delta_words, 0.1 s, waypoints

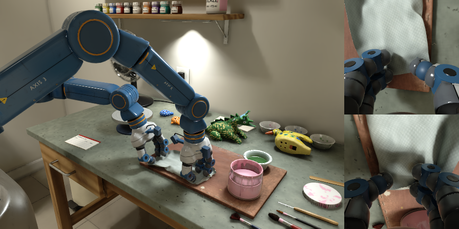R 70 455 671, 9 99 4, 71 -10 70, 22, tips 0 -22 115, 15 22 118, -15 22 117. L -61 453 773, 42 91 -8, -60 21 -77, 22, tips 0 22 114, 15 -22 117, -15 -23 117. Camera 491, 0 37 93, 100 1 0

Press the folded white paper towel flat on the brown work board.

R right 2 down 2 away 3 ccw 1 tipleft 1 open 14t500488501i500506500m500506500 L right 3 down 2 away 2 tipnear 1 tipleft 1 open 17t500514502i500494500m500494500
